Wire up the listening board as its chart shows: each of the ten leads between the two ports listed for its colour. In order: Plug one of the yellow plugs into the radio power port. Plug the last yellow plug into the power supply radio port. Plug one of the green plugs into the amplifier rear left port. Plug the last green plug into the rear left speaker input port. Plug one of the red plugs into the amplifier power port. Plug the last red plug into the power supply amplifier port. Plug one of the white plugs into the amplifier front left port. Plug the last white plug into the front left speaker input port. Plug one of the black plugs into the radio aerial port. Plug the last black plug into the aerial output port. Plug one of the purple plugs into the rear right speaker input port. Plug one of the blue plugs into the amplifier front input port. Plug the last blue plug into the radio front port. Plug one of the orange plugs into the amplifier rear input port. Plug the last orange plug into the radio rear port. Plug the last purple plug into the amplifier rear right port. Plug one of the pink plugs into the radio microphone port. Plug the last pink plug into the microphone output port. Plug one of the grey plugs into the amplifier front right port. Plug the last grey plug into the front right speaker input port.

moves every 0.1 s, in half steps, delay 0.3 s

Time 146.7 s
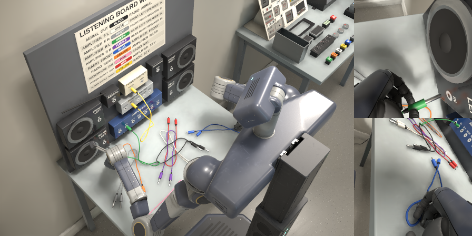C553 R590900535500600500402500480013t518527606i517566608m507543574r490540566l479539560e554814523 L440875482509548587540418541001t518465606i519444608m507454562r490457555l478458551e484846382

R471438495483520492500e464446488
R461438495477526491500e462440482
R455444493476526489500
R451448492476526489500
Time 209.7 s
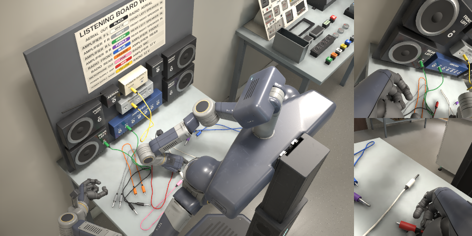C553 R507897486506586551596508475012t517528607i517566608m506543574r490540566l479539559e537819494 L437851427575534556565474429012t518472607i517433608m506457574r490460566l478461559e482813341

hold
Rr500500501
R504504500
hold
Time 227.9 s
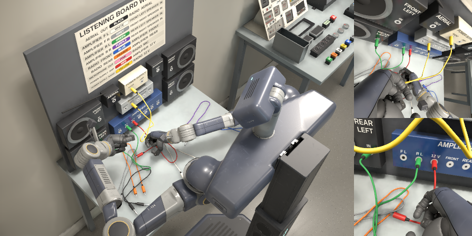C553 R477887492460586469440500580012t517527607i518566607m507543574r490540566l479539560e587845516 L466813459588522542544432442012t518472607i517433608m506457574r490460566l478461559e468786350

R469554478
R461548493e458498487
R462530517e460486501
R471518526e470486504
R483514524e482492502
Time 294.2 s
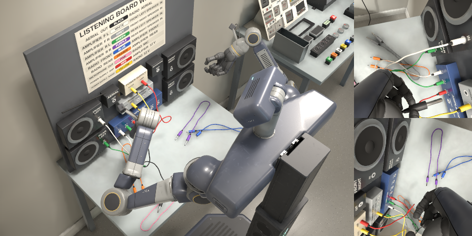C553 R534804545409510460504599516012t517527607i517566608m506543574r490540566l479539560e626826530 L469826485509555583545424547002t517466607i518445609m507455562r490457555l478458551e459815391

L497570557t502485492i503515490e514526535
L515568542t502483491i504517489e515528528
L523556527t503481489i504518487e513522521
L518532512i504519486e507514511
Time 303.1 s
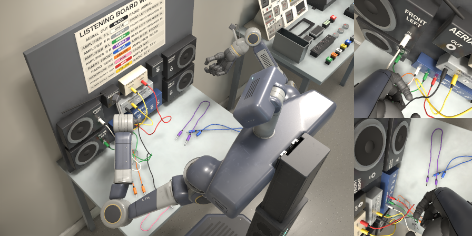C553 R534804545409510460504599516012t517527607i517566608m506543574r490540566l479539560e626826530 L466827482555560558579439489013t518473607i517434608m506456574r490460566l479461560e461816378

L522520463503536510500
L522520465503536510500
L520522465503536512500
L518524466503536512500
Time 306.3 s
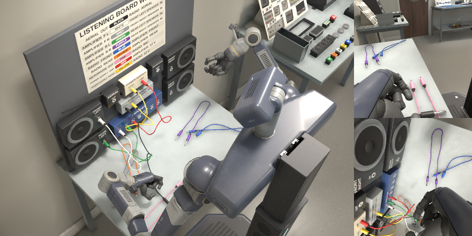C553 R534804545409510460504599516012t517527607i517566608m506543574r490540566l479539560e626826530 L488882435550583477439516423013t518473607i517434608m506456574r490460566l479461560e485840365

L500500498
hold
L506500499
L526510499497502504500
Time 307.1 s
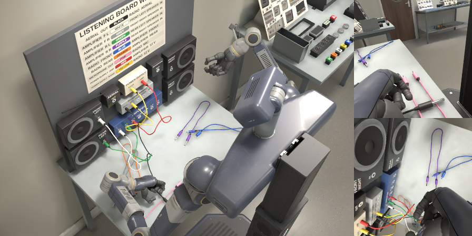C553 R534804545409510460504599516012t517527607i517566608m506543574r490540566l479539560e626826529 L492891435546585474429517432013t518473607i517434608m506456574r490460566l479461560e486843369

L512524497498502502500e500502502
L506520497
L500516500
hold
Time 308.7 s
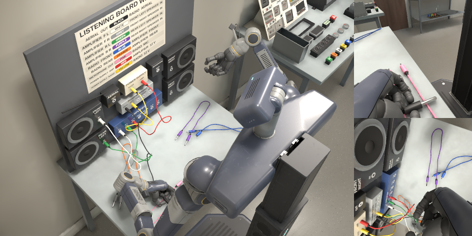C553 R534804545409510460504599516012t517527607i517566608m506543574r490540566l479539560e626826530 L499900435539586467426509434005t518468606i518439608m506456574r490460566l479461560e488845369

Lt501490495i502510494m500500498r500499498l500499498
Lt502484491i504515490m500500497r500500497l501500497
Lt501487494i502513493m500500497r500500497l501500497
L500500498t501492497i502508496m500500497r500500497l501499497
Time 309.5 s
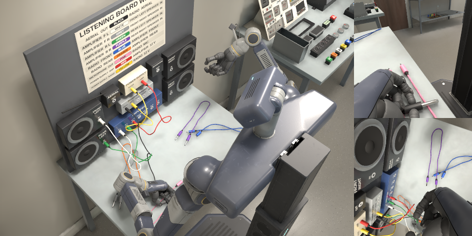C553 R534804545409510460504599516012t517527607i517566608m506543574r490540566l479539560e626826530 L499900435540586467426509434001t518466606i520444608m506456570r490460562l479461556e488845369

Lm500500497r500499498l500499498
hold
hold
L500484504t500493496m500499498r499499499l500499499
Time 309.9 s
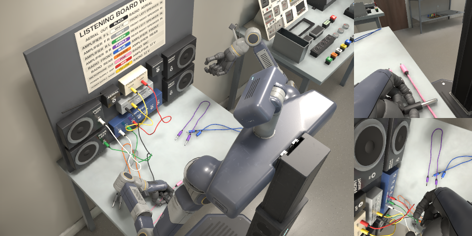C553 R534804545409510460504599516012t517527607i517566608m506543574r490540566l479539560e626826530 L499900435539586467426509434001t518466606i519444608m506456566r490460558l479460553e488845369

L501468510500498500500
L504458514498492500500
L506456517494484501500r500498499
L507460521490474501500
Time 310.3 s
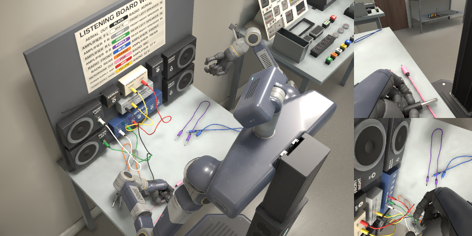C553 R534804545409510460504599516012t517527607i517566608m506543574r490540566l479539560e626826530 L498898436539586467426509434001t518466606i519444608m506456563r490459557l478459551e487844369

L509466521488468499500e509500489
L509470521488464499500e512502486
L509470521488464499500
L511470523488464499500
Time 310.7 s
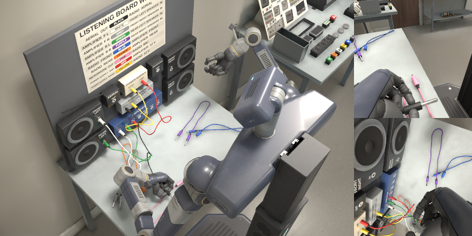C553 R534804545409510460504599516012t517527607i517566608m506543574r490540566l479539560e626826530 L500889440544584469436504423001t517466606i518444608m506455563r490457556l478459551e488844368

L511472523488466501500
L509470521488466501500
L506468519488464499500
L502468520488464499500
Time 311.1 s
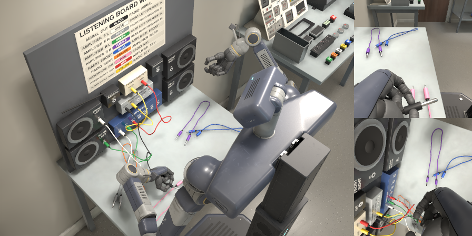C553 R534804545409510460504599516012t517527607i517566608m506543574r490540566l479539560e626826530 L502882445552581474460496409001t517466606i518444608m506455563r490457556l478459551e491845365

L502468518488466501500
L500466516488466501500
L500464516488464499500t500492496i502509494l500499500e496496497
L498464514486464500500t500490495i502511493e492494499
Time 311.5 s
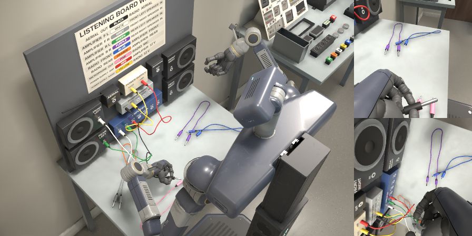C553 R534804545409510460504599516012t517527607i517566608m506543574r490540566l479539560e626826530 L503876450558579481485487402001t517466606i518444608m506455563r490457556l478459551e494846364

L497464512486466500500t500493496i502508495
L497464512488466501500t500492496i502509494
L495464513488464501500t500493497i502508495
L493464513488464499500t501491496i502510494
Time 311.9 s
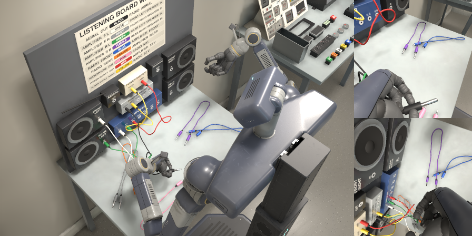C553 R534804545409510460504599516012t517527607i517566608m506543574r490540566l479539560e626826530 L503868454562578489511477403001t517466606i519444608m506455563r490457556l478458551e494846363

L493464511488466499500t501489494i502512493
L493464509486464500500t501487493i501513492
L491462509486464500500t501489494i501511493
L491462511488466501500t501488493i502513491
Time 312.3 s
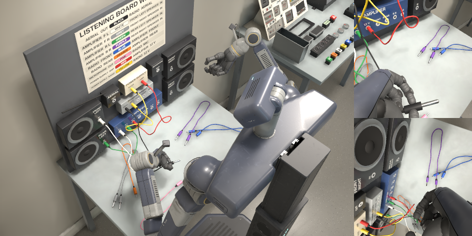C553 R534804545409510460504599516012t517527607i517566608m506543574r490540566l479539560e626826529 L501860458563578498536469412001t517466606i521444608m506455563r490457556l478458551e492845365

L491464511488466499500t502486492i503515490
L489466511489464495500t502484491i503516489e463480527
L487466512493466491500t502483490i502517488e469482524
L485466512497466488500t502485492i503515490e480490520
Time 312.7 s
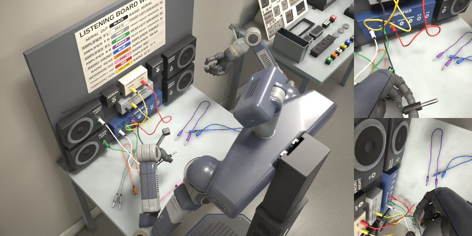C553 R534804545409510460504599516012t517527607i517566608m506543574r490540566l479539560e626826529 L499851461562578508560460431001t517466606i520444608m506455563r490457556l478458551e483842371

L485468512500466484500t501490495i502511493m500499499r500500499l500500499e488494518
L485468512502468482500t501493497i502508495
L483470512500468482500
L484470514500466484500l501500500
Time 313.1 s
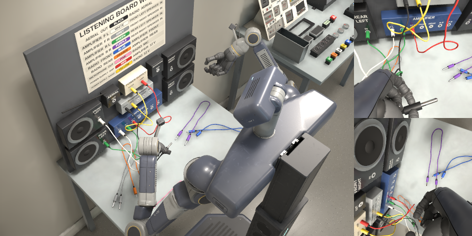C553 R534804545409510460504599516012t517527607i517566608m506543574r490540566l479539560e626826529 L496844464564574520571453448001t517465606i518444608m506455563r490457556l478458551e479840375

L482470514500466484500i500508495m500500501
L480472515500468484500
L480472515500468482500
L480474515500466482500
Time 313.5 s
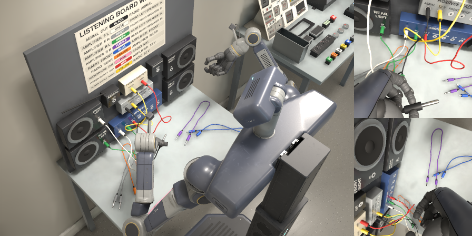C553 R534804545409510460504599516012t517527607i517566608m506543574r490540566l479539560e626826530 L492837468566565537575443466002t517466606i520444608m506454562r490457555l478458550e476839378

L478474515500466484500e486488514
L476474515502466484500e486486514
L476476515502468484500
L476478515500468484500
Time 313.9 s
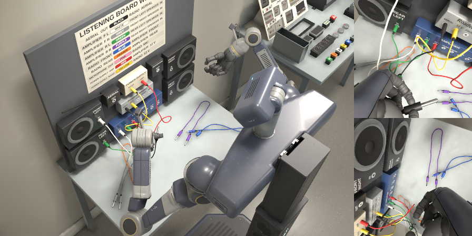C553 R534804545409510460504599516012t517527607i517566608m506543574r490540566l479539560e626826530 L487831472562557553573433486002t517466606i519444608m506454563r490457555l478458550e474837383

L476478517500466482500
L474480517500466482500
L474482517500466484500
L474484517500466484500
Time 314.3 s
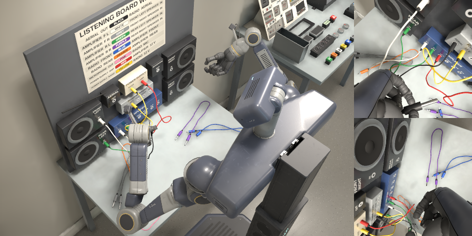C553 R534804545409510460504599516012t517527607i517566608m506543574r490540566l479539560e626826530 L481826477554549568565424503002t517466606i519444608m506454563r490457555l478458550e471834386

L472484519500468484500
L472486521500468484500e488486520
L472486521502466484500e490486517
L472488519502466484500
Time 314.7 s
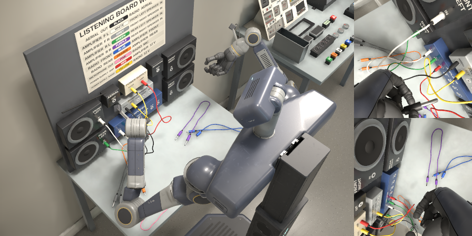C553 R534804545409510460504599516012t517527607i517566608m506543574r490540566l479539560e626826530 L474822482539542582550416520002t517466606i519444608m506454563r490457555l478458550e468832392

L468492522500468484500
L456496534501476488500
L443498543501486494500
L443502543500494498500t501492495i502509494r500500501l500500501
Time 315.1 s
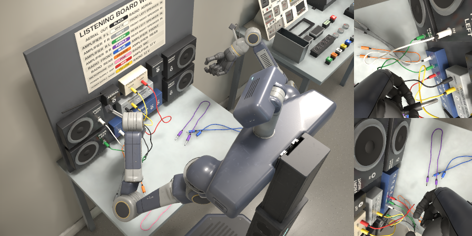C553 R534804545409510460504599516012t517527607i517566608m506543574r490540566l479539560e626826530 L468819487524538589535411529002t517466606i519444608m506454563r490457555l478458550e467830395

L452504538t500490494i502511493e488476520
L474502521t501488494i503512492
L492500503t501487493i503514491
Lt501488493i503513491
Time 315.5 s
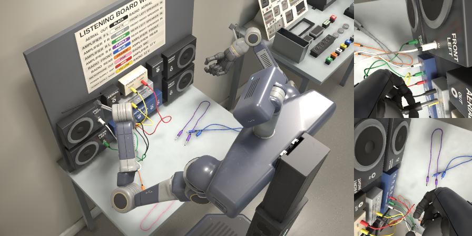C553 R534804545409510460504599516012t517527607i517566608m506543574r490540566l479539560e626826530 L455820497518538591528409532002t517466606i519444608m506454563r490457556l478458551e465826401

L502498496t501492496i502509494m500500499r500500499l500500499
Lt501493497i502508495
hold
Lt500493496l501500500
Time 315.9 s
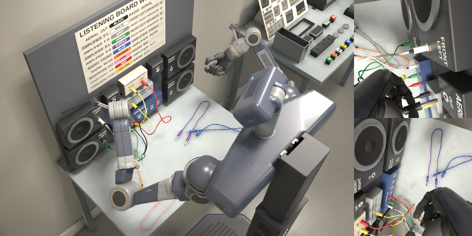C553 R534804545409510460504599516012t517527607i517566608m506543574r490540566l479539560e626826529 L453820498517537591528410532002t516466606i519444608m506454563r490457556l478458551e464824402

hold
hold
hold
hold
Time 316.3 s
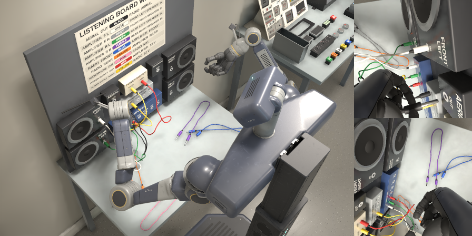C553 R534804545409510460504599516012t517527607i517566608m506543574r490540566l479539560e626826529 L453820498517538591528410532002t516466606i520444608m506454562r490457555l478458550e464824402

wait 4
R482506484498496500500
R460514471496492502500
R447520464496490502500
R447520464496490500500
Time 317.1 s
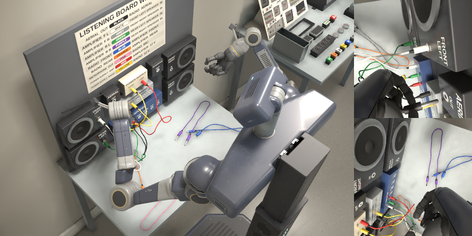C553 R534805544409510460504599516012t517527607i517566608m506543574r490540566l479539560e625827530 L453820498517538591528410532002t516466606i520444608m506454562r490457555l478458550e464824402

R450520466496490500500
R458516469496490500500e474504505
R476508481e486500504
R493502491e496500502
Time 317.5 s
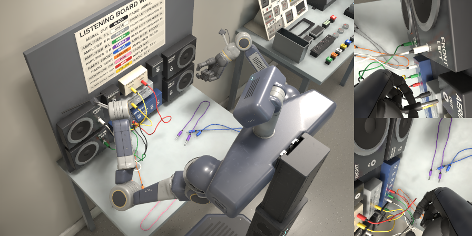C553 R524808538412508453502599513012t517527607i517566608m506543574r490540566l479539560e620829530 L453820498517538591528410532002t516466606i520444608m506454562r490457555l478458550e464824402

hold
hold
R502498500
hold
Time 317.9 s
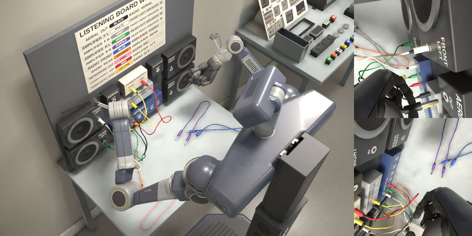C553 R518811533414507449501599511012t517527607i517566608m506543574r490540566l479539560e616829531 L453820498517538591528410532002t516466606i520444608m506454562r490457555l478458550e464824402

hold
L498498500493504493500
L495498505488510487500
L495498507486512486500
L495498505486510486500
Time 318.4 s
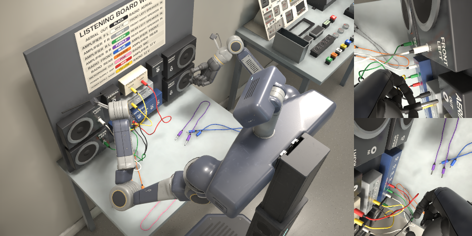C553 R518811534414507449501599511012t517527607i517566608m506543574r490540566l479539560e616829531 L453820498517538591528410532002t516466606i520444608m506454562r490457555l478458550e464824402

L495498505493506491500
L493498505
L491498507t502493497m500501501
L489498509
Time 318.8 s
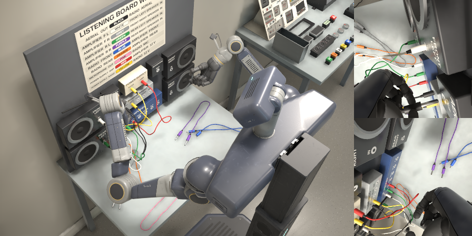C553 R518811534414507450501599511012t517527607i517566608m506543574r490540566l479539560e616829531 L452820499528544585521410539002t516466606i520444608m506454562r490457555l478458550e461819407

L486500514
L482498516
L484498514
L484498514t502492496i501509494
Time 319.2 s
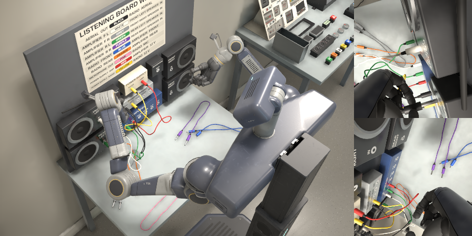C553 R518811533414507450501599511012t517527607i517566608m506543574r490540566l479539560e616829531 L450820501530544585520410539001t517466606i520444608m506455563r490457555l478458550e461817409

L486496514t502490495i501511493
L485494512t503488494i502512492
L485494512t504487494i503515491
L483494512t505486493i504516489
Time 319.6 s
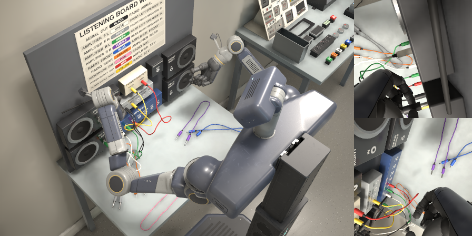C553 R518811533414507449501599511012t517527607i517566608m506543574r490540566l479539560e616829531 L447820504530544585520410539001t516466606i519444608m506455563r490457555l478458550e461815412

L484494514t505485492i504518488
L483494512i504518487
L485494510
Lt506485491i504518488
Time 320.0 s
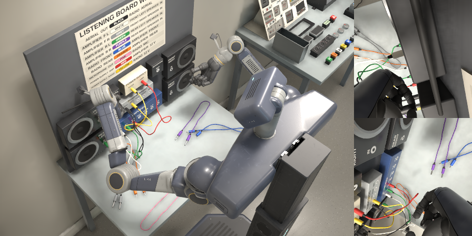C553 R518811533414507449501599511012t517527607i517566608m506543574r490540566l479539560e616829531 L445820506530544584520411540000t514464606i518443609m506455563r490457555l478458550e461813414

hold
hold
L494494503
hold
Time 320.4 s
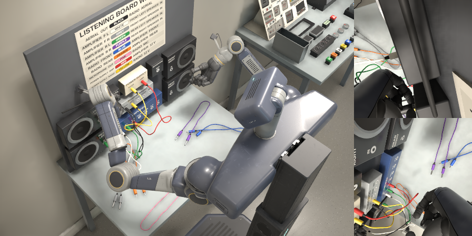C553 R518811533414507449501599511012t517527607i517566608m506543574r490540566l479539560e616829531 L444820507530544585520411540000t513464605i518443609m506455563r490457555l478458550e461812415

Lt504490495i502512493
L500496498t501498499i501503499
L503498496t500501500i500499500
Lt500503501i500498500
Lt500504500i500497499
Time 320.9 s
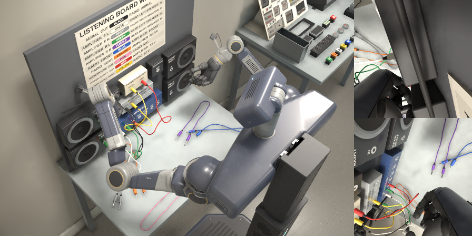C553 R518811534414507450501599511012t517527607i517566608m506543574r490540566l479539560e616829531 L444820508530544585520410540000t513464605i518443609m506455563r490457555l478458550e461812415

Lt500504501i500497500
Lt500501500
Lt501500500i499498500m500501504r500501502l500500502
Lt503499500m500501506r500502506l500501503
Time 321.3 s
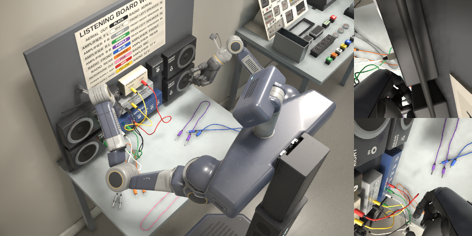C553 R518811534414507449501599511012t517527607i517566608m506543574r490540566l479539560e616829531 L444820508529544585520410539004t513467606i518440609m506455563r490457555l478458550e461813414

L502500496t503500500m500500506r500501504l501502506
Lt503500500i500500499m500500506r500501507l500502503
Lm500500505l501502504
Lm500501503r500501505l501502503
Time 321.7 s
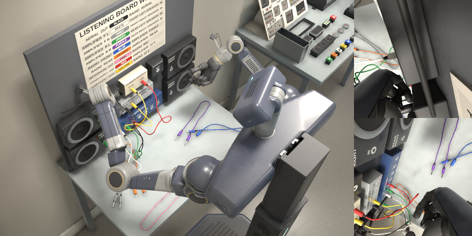C553 R518811534414507450501599511012t517527607i517566608m506543574r490540566l479539560e616829531 L444819507530544585521410539006t515468606i518437609m506456568r490459559l478459553e461813414

Lm500500502r500500502
Ll500500502
L507498493505498505500e498506486
L514500486511494511500
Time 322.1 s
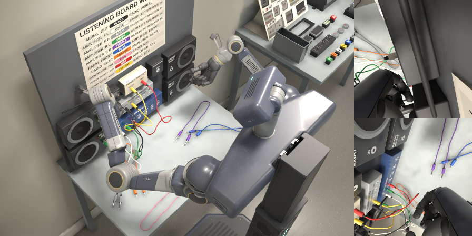C553 R518811534414507449501599511012t517527607i517566608m506543574r490540566l479539560e616829531 L444820507529544585520410539006t517468606i518437608m506457573r490460565l479461557e461813414

L518500482516490514500
L518500484516490516500
L515500488511494511500
hold
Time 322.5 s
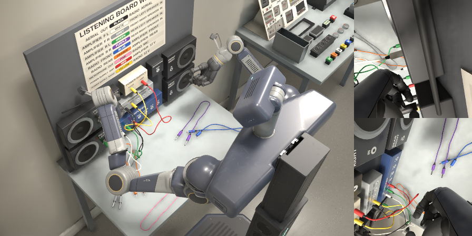C553 R518811534414507449501599511012t517527607i517566608m506543574r490540566l479539560e616829531 L445820506526542587523410536006t517468606i518437608m506457574r490459566l479461559e461815411

hold
L502498500500500500500
L502498498
Lt500495500i500505500
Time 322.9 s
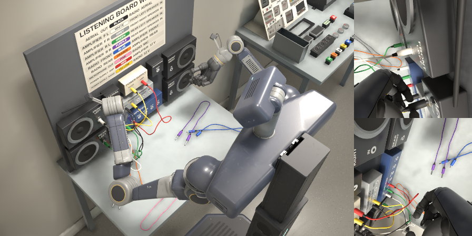C553 R518811533414507449501599511012t517527607i517566608m506543574r490540566l479539560e616829531 L448820504518536591529409530006t517468606i518437608m506457574r490459566l479461559e463822406

hold
Li500505500
Lt500502500i500501499
Lt501495497i501507496m500500499r500500498l500499499
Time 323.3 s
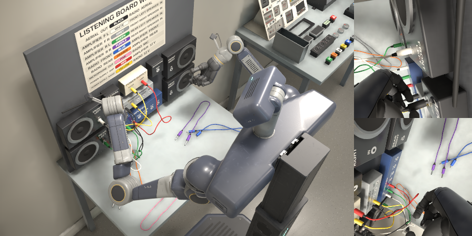C553 R518811534414507449501599511012t517527607i517566608m506543574r490540566l479539560e616829531 L448820504518536591529409530005t517467606i518438608m506457574r490459566l479461559e463822406

Lt502488493i503513492m500500497r500500497l501500497
Lt502485491i503515491l501500497
Lm500500497r500500497l501500497
Lt501484491i501517490m500500497r500500497
Li502516490m500500497l500500498
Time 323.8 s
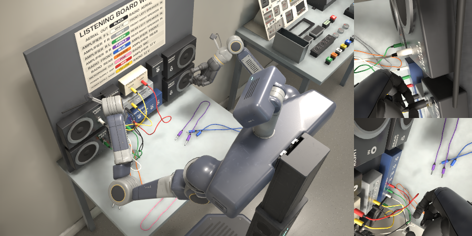C553 R518811534414507449501599511012t517527607i517566608m506543574r490540566l479539560e616829531 L448820504518536591529409530000t518464606i519442607m506457572r490459564l479461558e463822406

Lt502489494i502512493m500500497r500500497l500500498
Lt502494496i501508496m500500497l500500498
Lt501493496i500509495m500500497r499499497l500499498
L498498502t501490494i499511493m500500497
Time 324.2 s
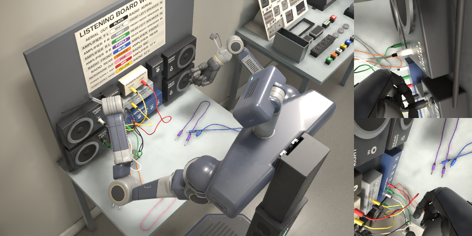C553 R518811534414507449501599511012t517527607i517566608m506543574r490540566l479539560e616829531 L447820504518536591529409530000t517464606i519442608m506457568r491460561l479461555e463822406

L497498504t502492496i501508495r500499498l500499499
L495496505t502492496m500499498l500499499
L493492505t502490495i502510494r500499499
L491492507t502489494i502512493m500499499l500499499
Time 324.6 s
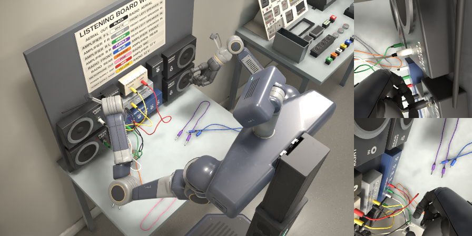C553 R518811534414507449501599511012t517527607i517566608m506543574r490540566l479539560e616829531 L447820504518536591529409530000t517464606i518442608m506456565r490459558l479460552e463822406

L489494509t503487493i503514492r499499499
L491494509t504486492i504516490
Lt504485491i504517489
Lt504485492r500499500
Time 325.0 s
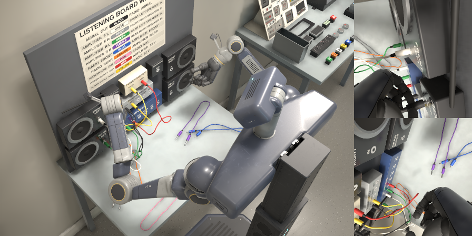C553 R518811533414507449501599511012t517527607i517566608m506543574r490540566l479539560e616829531 L447819505519537591528409531000t516464605i518441608m506455563r490458556l478459551e463821407

hold
Lt503487493i503516491
L496496500t502494497i502508496
L500498498t500501500i499500500r500501500
L502498498t500502500i499498500
Lt500503500i499497500
